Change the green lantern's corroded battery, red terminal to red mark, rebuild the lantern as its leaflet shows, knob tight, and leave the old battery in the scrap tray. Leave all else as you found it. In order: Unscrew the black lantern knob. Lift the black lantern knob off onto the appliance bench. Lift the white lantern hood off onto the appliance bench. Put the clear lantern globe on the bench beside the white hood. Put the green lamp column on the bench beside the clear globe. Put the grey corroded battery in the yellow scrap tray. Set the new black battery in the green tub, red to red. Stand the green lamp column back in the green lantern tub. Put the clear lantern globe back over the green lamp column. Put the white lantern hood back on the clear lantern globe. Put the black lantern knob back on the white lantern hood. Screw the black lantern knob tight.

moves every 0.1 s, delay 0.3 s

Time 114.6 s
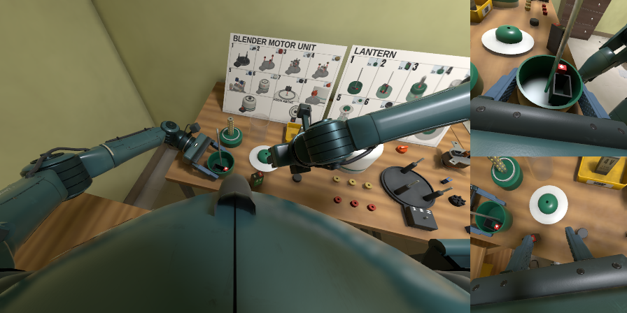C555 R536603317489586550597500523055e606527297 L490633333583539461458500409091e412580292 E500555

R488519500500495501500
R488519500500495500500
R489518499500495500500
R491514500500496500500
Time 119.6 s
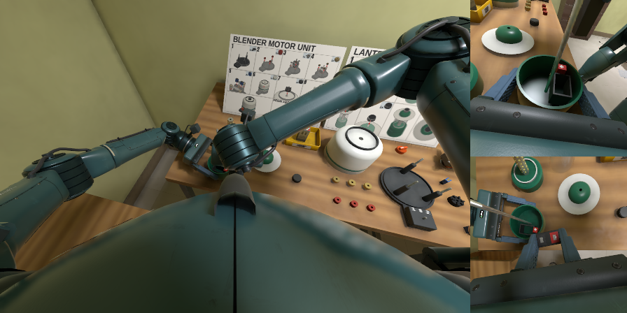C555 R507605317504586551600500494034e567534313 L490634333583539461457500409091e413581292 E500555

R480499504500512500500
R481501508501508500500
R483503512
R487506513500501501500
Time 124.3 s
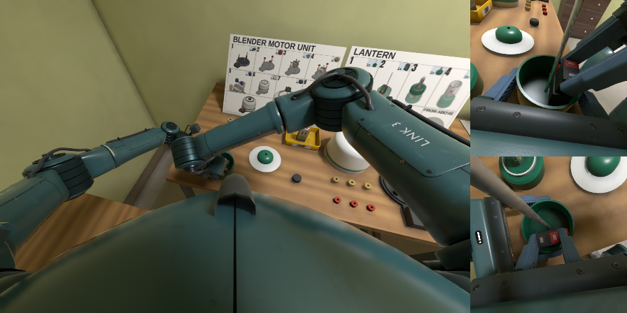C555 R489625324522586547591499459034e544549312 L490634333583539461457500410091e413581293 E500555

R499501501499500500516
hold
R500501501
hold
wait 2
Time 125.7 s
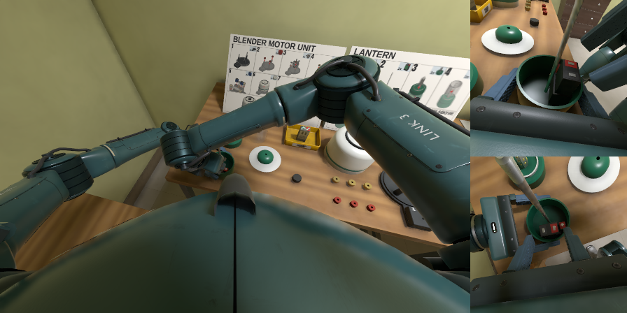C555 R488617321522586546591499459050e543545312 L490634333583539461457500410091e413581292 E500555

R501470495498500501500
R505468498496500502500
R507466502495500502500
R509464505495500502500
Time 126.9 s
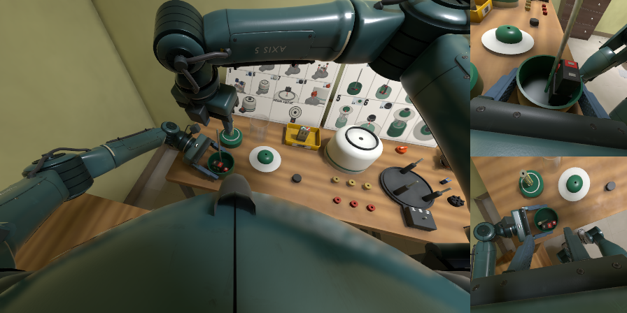C555 R493576322514594531591500459050e559526313 L490634333583539461457500409091e413581292 E500555

R507500538491500505500
R507502536491500504500
R506508532493500503500
R505515528495499502497
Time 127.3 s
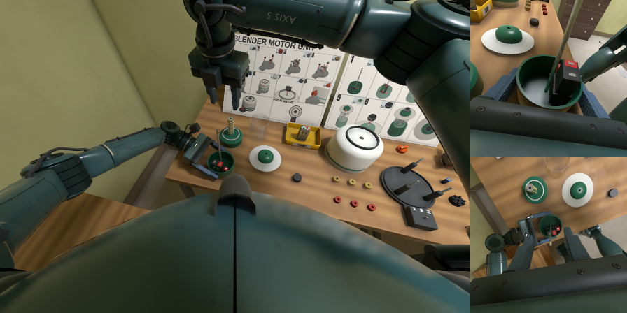C555 R498572340507599515591500459050e563528313 L490633333583539461458500409091e412580292 E500555

R504524525
R502532523500500501500
R500535520
R499536518
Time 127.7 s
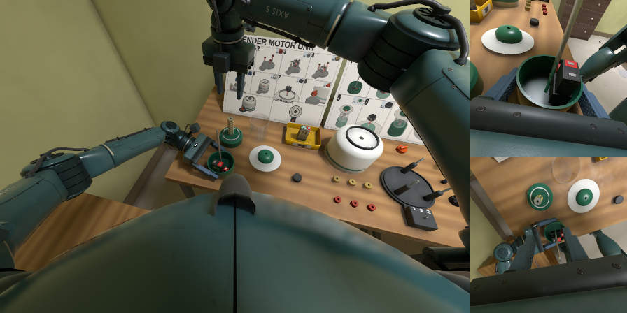C555 R500575352503600505591500460047e559531314 L490633333583539461458500409091e412580292 E500555

R498533515500500500500
R499528512500500500497
R500525507
R500524502
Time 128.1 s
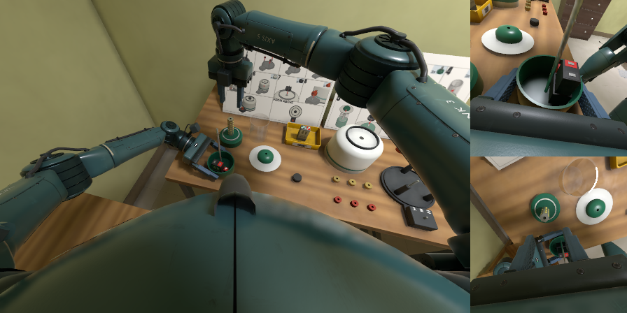C555 R501592362502600504592500460047e553538314 L490633333583539461458500409091e412580292 E500555

R500523500
R499522500
R500522501
R501522500
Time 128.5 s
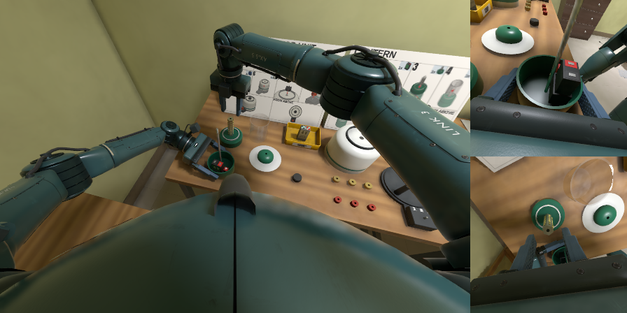C555 R501603364502600504591500460044e548544313 L490633333583539461457500409091e412580292 E500555

R500517499
R500511499
R500505500
hold
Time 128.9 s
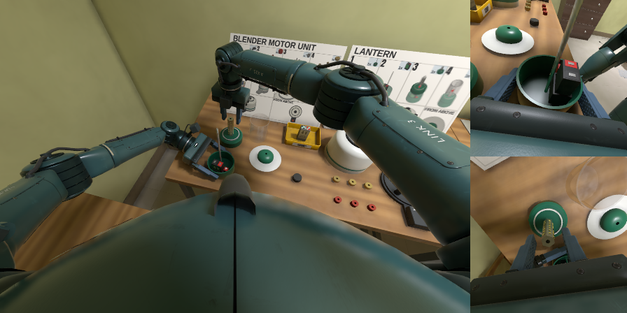C555 R501612364502600504592500460044e547549312 L490633333583539461457500409091e412580292 E500555

hold
hold
R498500498500500500494
R496500498
R497500498500500500494
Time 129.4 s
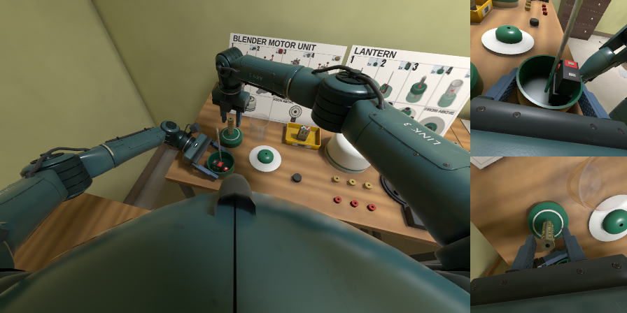C555 R501614364502600504592500460044e546550312 L490633333583539461457500409091e412580292 E500555

R499500499500500500494
hold
R500500501500500500494
hold
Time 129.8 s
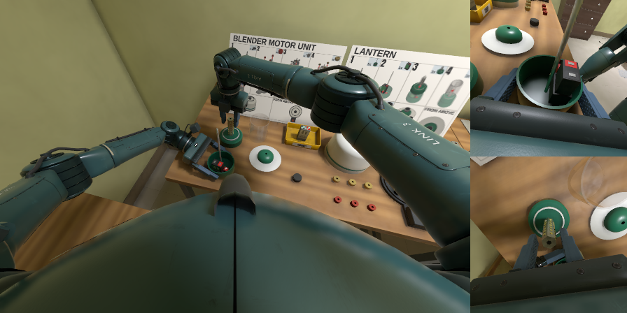C555 R499614363502600504592500460033e546550312 L490633333583539461457500409091e412580292 E500555

R500500500500500500494
hold
R500500500500500500494
hold
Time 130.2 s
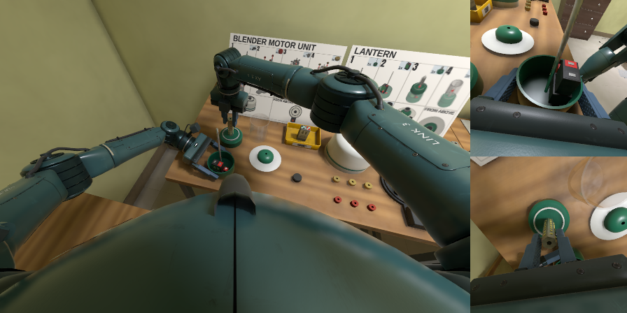C555 R499614363502600504592500460022e546550312 L490633333583539461457500409091e412580292 E500555

R500500500500500500494
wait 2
R500492499
R500484499
R501475500
R501471499
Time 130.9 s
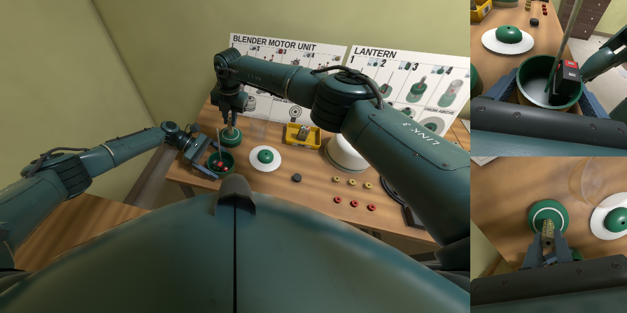C555 R499614363502600504592500460020e546550312 L490633333583539461457500409091e412580292 E500555

R500470499
R500470499
R500468497
R500466496
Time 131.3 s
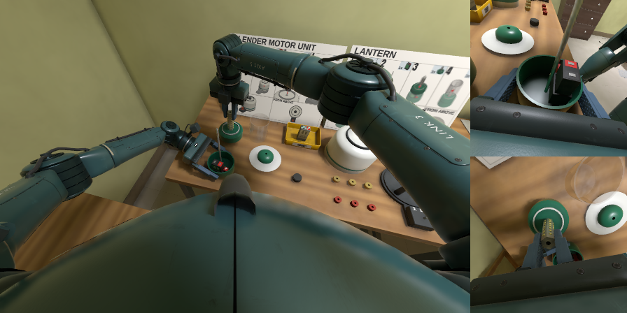C555 R500606363502600504591500460020e549545313 L490633333583539461457500409091e412580292 E500555

R499463495
R498460494
R497459494
R497459494
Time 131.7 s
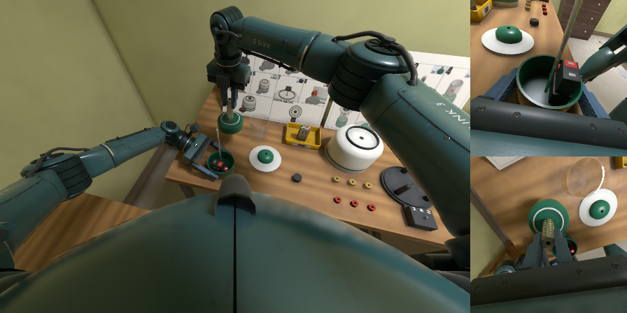C555 R500593362502600504591500460020e551538314 L490633333583539461457500409091e412580292 E500555

R498459493
R500461493
R500467491
R498473488
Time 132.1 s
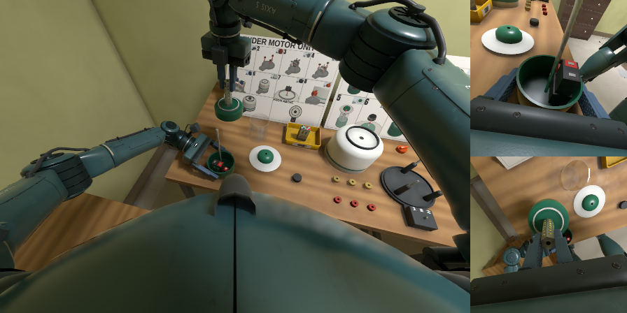C555 R499573359502600504591500460020e551529314 L490633333583539461457500410091e412580292 E500555

R496483481
R494493475
R494499471
R493501469
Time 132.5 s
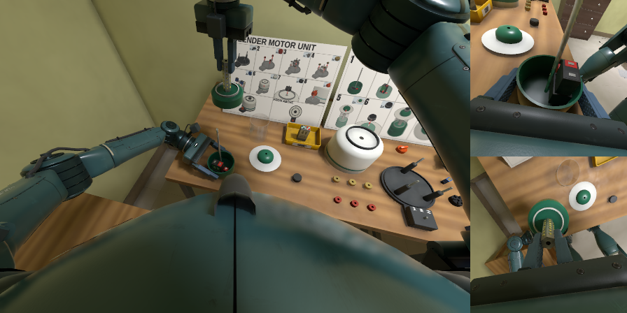C555 R498559355502600504592500460020e552522313 L490633333583539461457500410091e412580292 E500555

R493500470e509495499
R494499472e508491498
R495500473
R495502475
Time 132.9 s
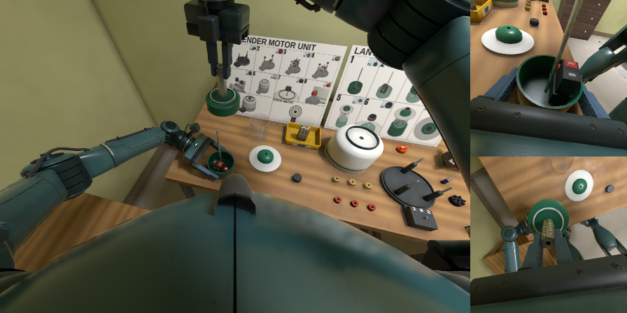C555 R495557343502600505592500460020e557522313 L490633333583539461457500410091e412580292 E500555

R496505483
R497509490
R499513496
R499515498
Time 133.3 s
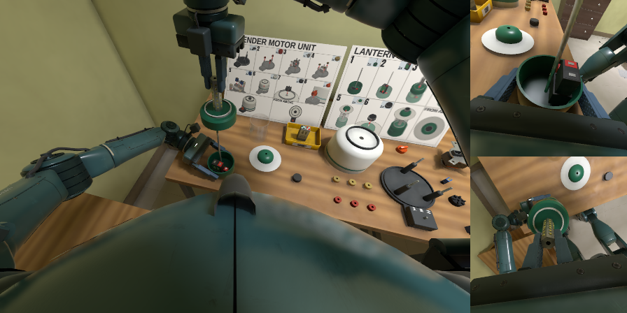C555 R493557332502600505591500460020e560519312 L490633333583539461457500410091e412580292 E500555

R499516499
R499515499
R499511500
R500507500
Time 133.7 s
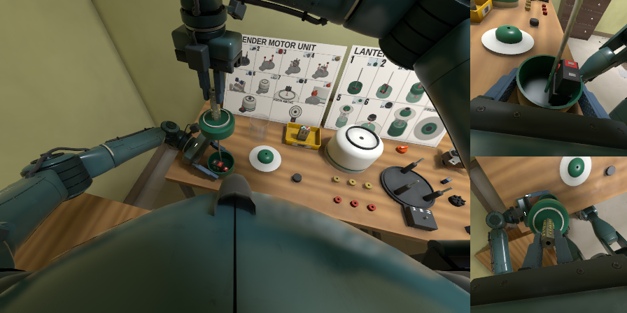C555 R492562329502600504591500460020e560522313 L490633333583539461457500409091e412580292 E500555

hold
R500501500
R500500500
hold
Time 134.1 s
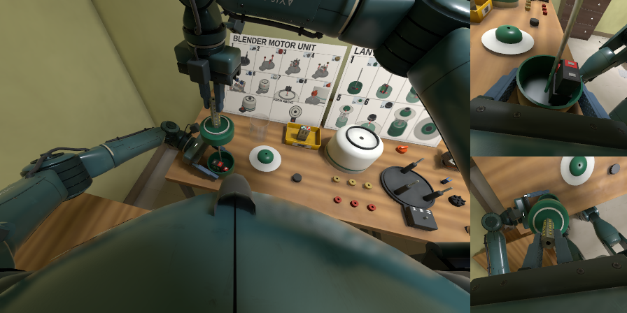C555 R492568329502600504592500460020e560525313 L490633333583539461457500409091e412580292 E500555

hold
R500501500
R500503500
R500504500
R499503500
R499503500
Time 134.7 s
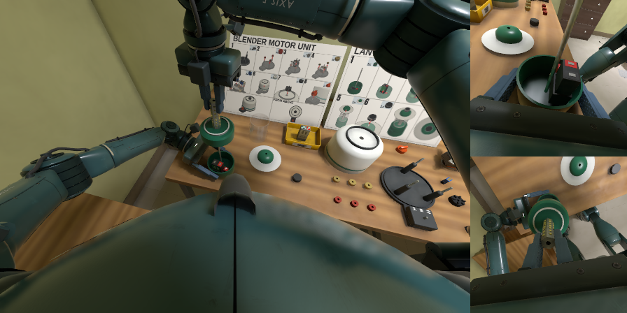C555 R492568329502600504592500460020e560525313 L490633333583539461457500409091e412580292 E500555

R500504500
R500505500
R500504500
hold
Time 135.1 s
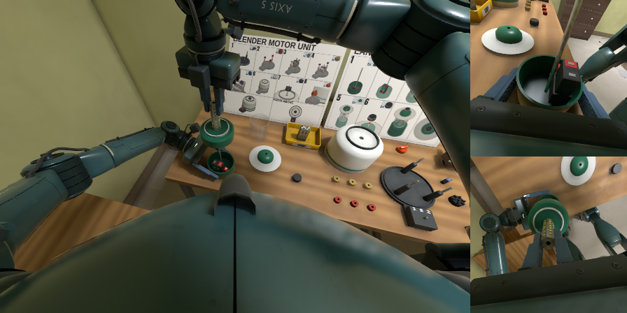C555 R492570329502600504591500460020e560526313 L490633333583539461457500409091e412580292 E500555

hold
hold
R500502500
R501504500
R501507500
